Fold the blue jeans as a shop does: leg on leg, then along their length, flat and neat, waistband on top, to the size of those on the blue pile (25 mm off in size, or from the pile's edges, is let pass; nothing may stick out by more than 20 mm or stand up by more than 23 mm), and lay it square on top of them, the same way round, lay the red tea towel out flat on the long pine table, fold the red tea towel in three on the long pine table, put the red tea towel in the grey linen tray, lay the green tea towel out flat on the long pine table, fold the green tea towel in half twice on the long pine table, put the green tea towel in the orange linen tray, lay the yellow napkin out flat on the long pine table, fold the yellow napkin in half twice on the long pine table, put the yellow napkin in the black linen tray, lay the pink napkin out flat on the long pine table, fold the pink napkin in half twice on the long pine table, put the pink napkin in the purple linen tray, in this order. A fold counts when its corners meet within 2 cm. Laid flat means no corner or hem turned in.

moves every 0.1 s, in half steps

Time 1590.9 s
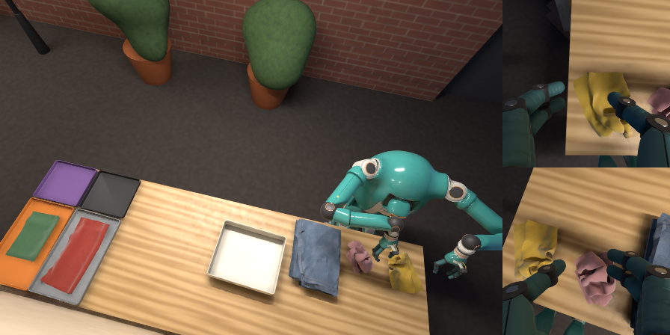C561 R694857321509588454401504488052t500465645i512534646m488534647e620825371 L768859302487589457403498525056t500537645i512464646m488464646e846827341

L517542477515512511500
L516554473520516511500
L515560471522518513500
L513564470524518514500
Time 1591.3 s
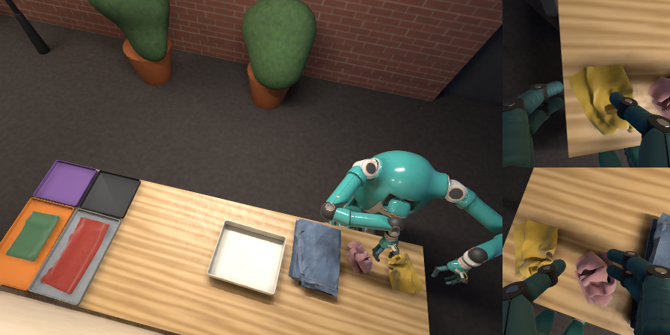C561 R694857321509588454401504488052t500465645i512534646m488534647e620825371 L771870297475593472407486535059t500539645i512463646m488462646e851831346

L513566470525516516500
L512568474524516514500
L510568477524518512500
L511570479524518512500
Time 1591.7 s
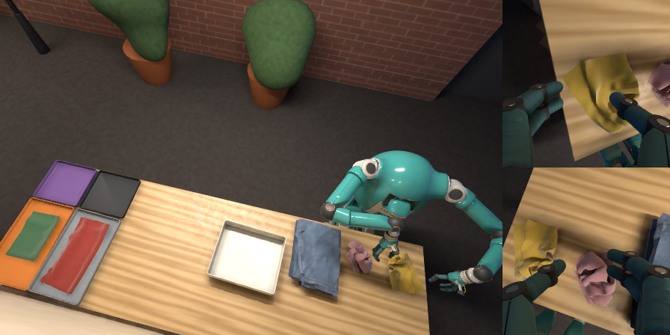C561 R694857321509588454401504488052t500465645i512534646m488534647e620825371 L773884292463593494415468542059t500539645i512463646m488462646e849839346

L509572479526518512500
L508574481525518510500
L506572484523518510500
L505568486521516509500
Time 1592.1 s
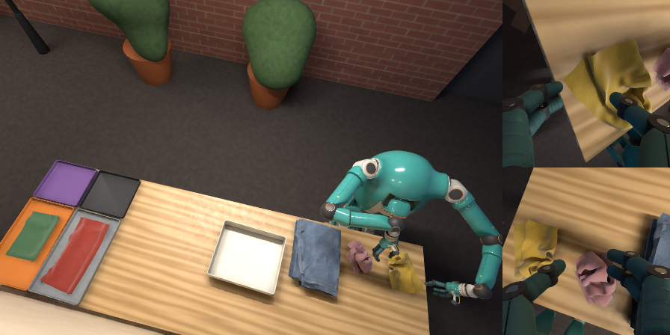C561 R694857321509588454401504488052t500465645i512534646m488534647e620825370 L775900288455588517425452545059t500539645i512463646m488462646e840849342

L504560491519514508500
L500546494514510505500
L501532496507506502500
L500516500
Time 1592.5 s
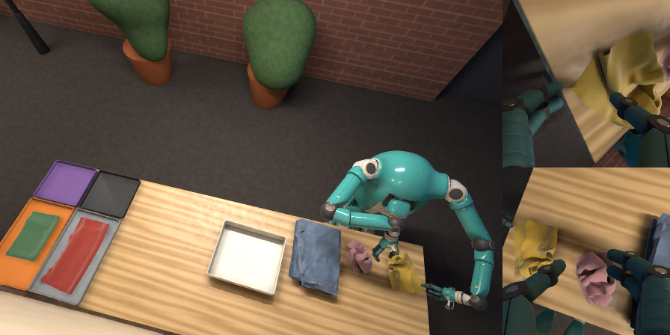C561 R694857321509588454401504488052t500465645i512534646m488534647e620825370 L775910287453583530431444546059t500539645i512463646m488462646e832854338

L500504500500500500500
hold
hold
L507502494t500504500i500495500m500496500
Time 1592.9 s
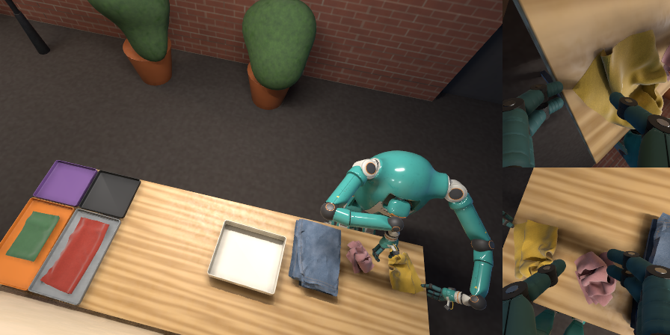C561 R694857321509588454401504488052t500465645i512534646m488534647e620825371 L775911287453583530431444546059t500539645i512463646m488462646e831854338

L515504488t500507500i500490500m500493500
L517508487i500489500
L514512490i500495500
L503520497
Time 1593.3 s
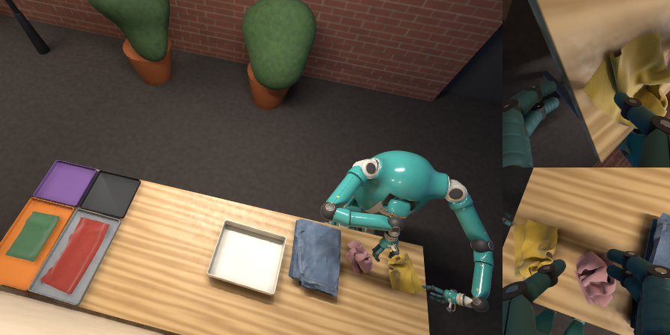C561 R694857321509588454401504488052t500465645i512534646m488534647e620825370 L778913285453583530431444545073t500545645i512454646m488456646e830854337

L493526506i500501500
L491528506
L493528504
L496524501
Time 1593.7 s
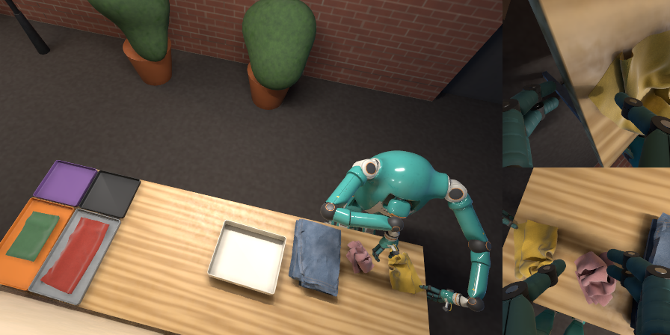C561 R694857321509588454401504488052t500465645i512534646m488534647e620825371 L777918285453583530431444545074t500545645i512454646m488456646e829856337

L500518500
hold
hold
hold
L500502500
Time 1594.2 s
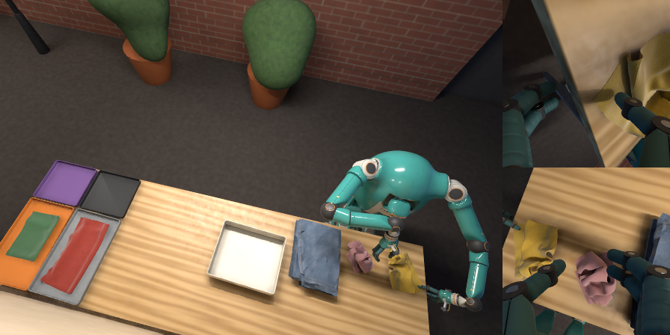C561 R694857321509588454401504488052t500465645i512534646m488534647e620825371 L777921285453583530431444546074t500545645i512454646m488456646e828857337

hold
L500504500
hold
L500504500
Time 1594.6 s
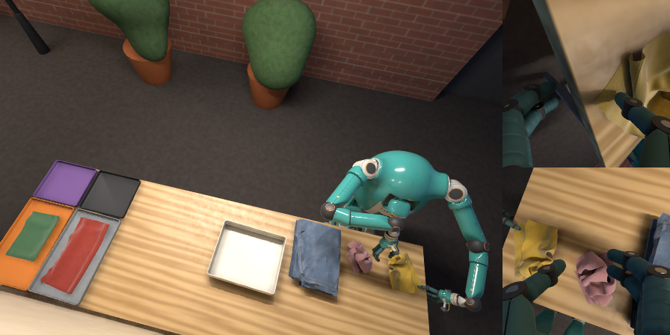C561 R694857321509588454401504488052t500465645i512534646m488534647e620825371 L777921285453583530431444546074t500545645i512454646m488456646e828857337

hold
L500502500
hold
hold
L500502500
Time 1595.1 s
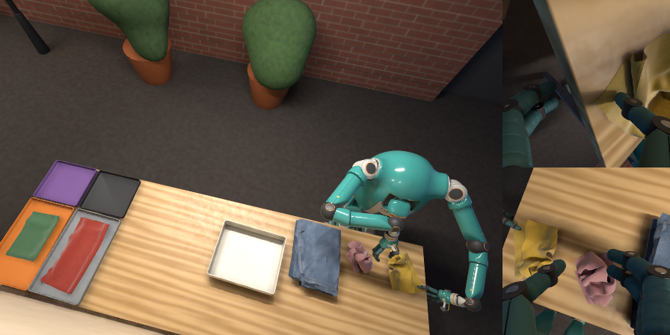C561 R694857321509588454401504488052t500465645i512534646m488534647e620825371 L777922285453583530431444546074t500545645i512454646m488456646e827858337

hold
L500504500
L500504500
L500504500
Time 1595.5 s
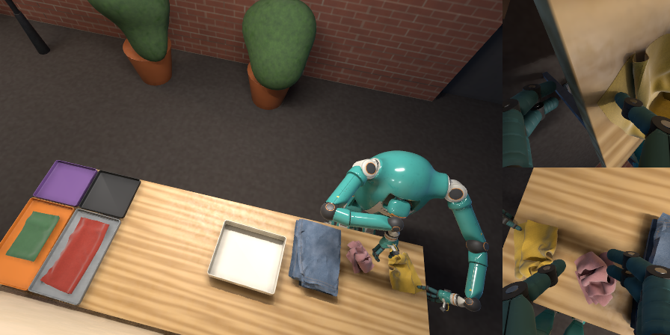C561 R694857321509588454401504488052t500465645i512534646m488534647e620825371 L777922285453583530431444545074t500546645i512454646m488456646e827858337

hold
L500504500
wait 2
Lt500499501
L502502499
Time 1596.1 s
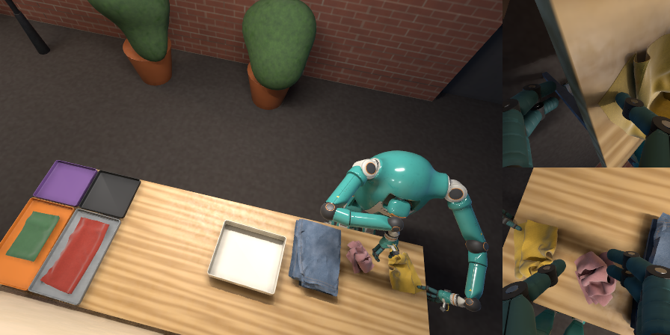C561 R694857321509588454401504488052t500465645i512534646m488534647e620825371 L777923285453583530431444545075t500547645i512454646m488456646e827858337

L506502498
L512502497
L517502494
L521502493t500497500
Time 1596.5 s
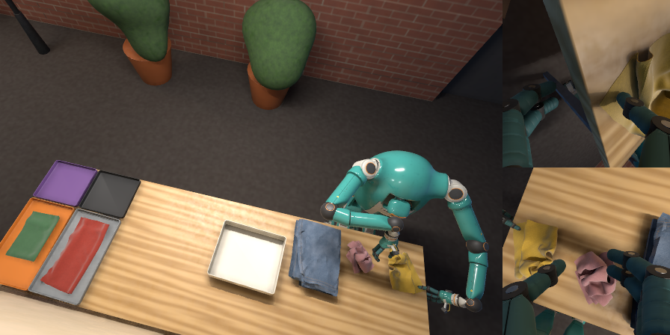C561 R694857321509588454401504488052t500465645i512534646m488534647e620825371 L779923285453583530431444545077t500548646i512454646m488456646e827858337

L521502493t500496500
L521502493
L519502493t500495500
L519502493t500495500
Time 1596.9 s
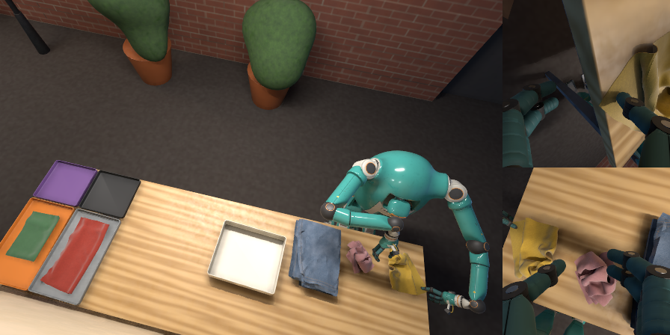C561 R694857321509588454401504488052t500465645i512534646m488534647e620825371 L783923283452583530431444545076t500548646i512454646m488456646e827857336

L519502493t500495500
L515504496t500495500
L512504497
Lt500495500
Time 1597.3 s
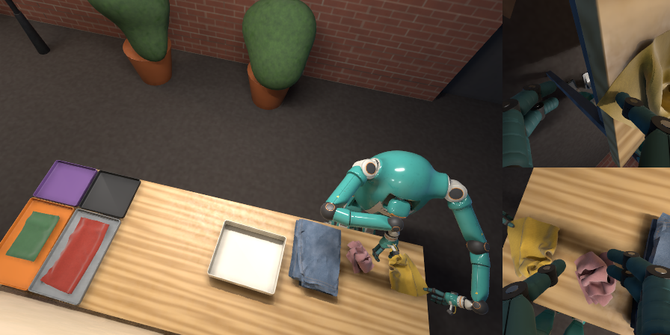C561 R694857321509588454401504488052t500465645i512534646m488534647e620825371 L786923282452583530431444545075t500547646i512454646m488456646e826856336

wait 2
Lt500495500
L502502501t500499500i500505500m500505500
L501496502t500499500
L495492505501502498500t500501500i500505500m500505500
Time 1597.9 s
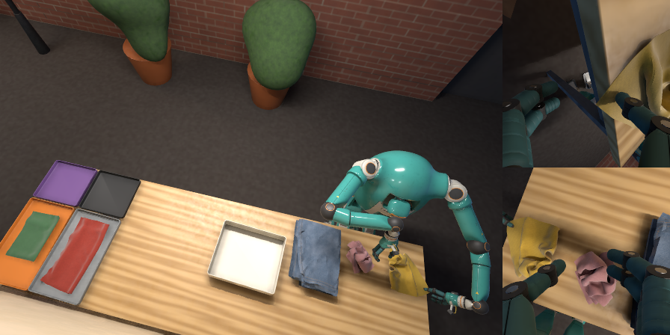C561 R694857321509588454401504488052t500465645i512534646m488534647e620825370 L786922282453583530431444545072t500547646i512457646m488459646e827856336

L488490509i500505500m500505500
L481490513499500498500t500501500i500505500
L477490516t500497500i500502500m500501500
L477490516t500487499i500507499m500507499
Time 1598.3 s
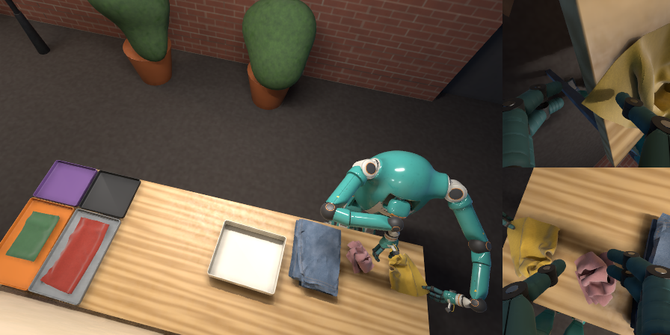C561 R694857321509588454401504488052t500465645i512534646m488534647e620825370 L782920285454583531430445546067t500547646i512462646m488463646e829856337

L477490516t500495500i500502500m500501500
L481492515t500495500
L487494512t500494499i500504500m500503500
L491494506t500497500i500499500m500499500
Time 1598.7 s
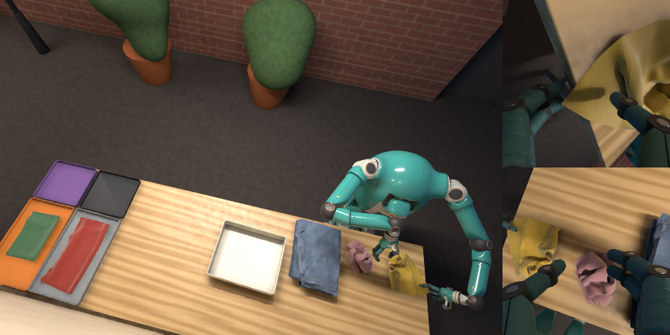C561 R694857321509588454401504488052t500465645i512534646m488534647e620825371 L778918288454583531430445546056t500538645i512465646m488465646e831856339

hold
Lm500498501
hold
hold
L506498498t500492500i500508500m500508500
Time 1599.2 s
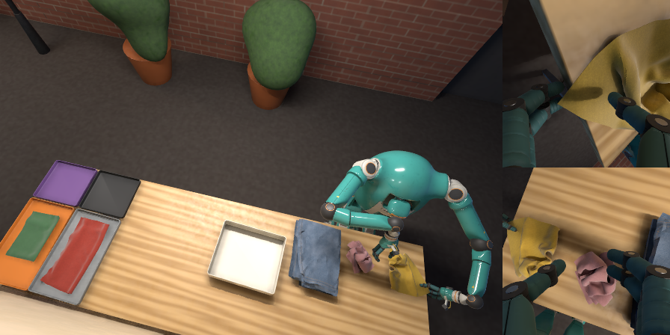C561 R694857321509588454401504488052t500465645i512534646m488534647e620825371 L778918288454583531430445546056t500537645i512464646m488464647e832856339

L511496495t500488500i500512500m500512499
L513494493t500488500m500512499
L509490494t500498500i500501500m500502500
L505486497t500490497i500507498m500508498
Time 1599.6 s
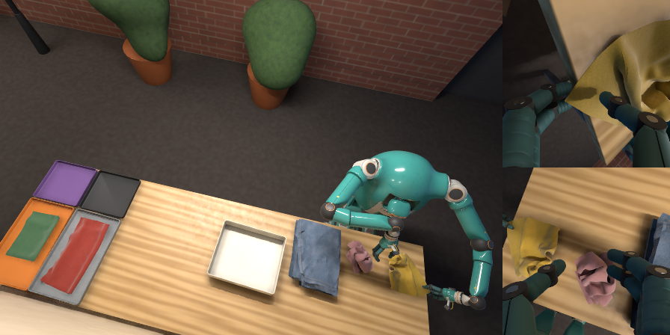C561 R694857321509588454401504488052t500465645i512534646m488534647e620825371 L780916287454583531430445546034t500525645i512474646m488475646e832855339

L502486499t500499500i500501500m500501500
L497488503t500489497i500508498m500508498
L491490504t500501501i500501501m500501501
L489492507t500496499i500503500m500503500
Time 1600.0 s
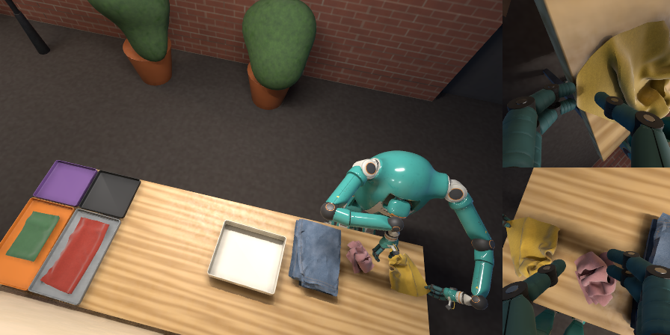C561 R694857321509588454401504488052t500465645i512534646m488534647e620825371 L779914288454583531430445546022t500519644i512479645m488480645e833854339

L491496506t500489497i500508498m500509498
L495498503t500500501i500500501m500500501
Lt500506502m500497501
Lt500509503
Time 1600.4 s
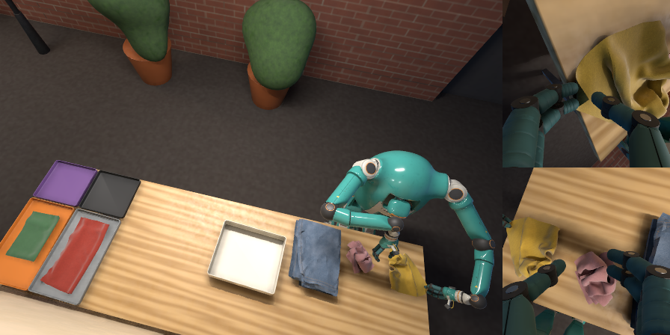C561 R694857321509588454401504488052t500465645i512534646m488534647e620825371 L778913288454583531430445546019t500517644i512481646m488482646e833854339

hold
hold
L499500502499500498500
L499500502497500497500
